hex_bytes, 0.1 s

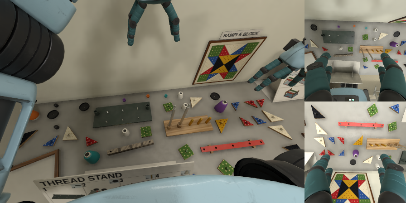R 420 301 294, 0 100 0, -99 0 -16, 112, tips 19 -66 131, 19 66 131, -19 66 131, -19 -66 131. L 2 171 350, 0 100 0, 99 0 16, 112, tips 19 66 131, 19 -66 131, -19 -66 131, -19 66 131. Base. Head -9 55. Camera 627, 0 82 57, 100 0 0

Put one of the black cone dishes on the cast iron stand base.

8008008008008008000008008008008008008008008008008008008008008008008008008000008008008008008008008008008008008008007E37F8811800800
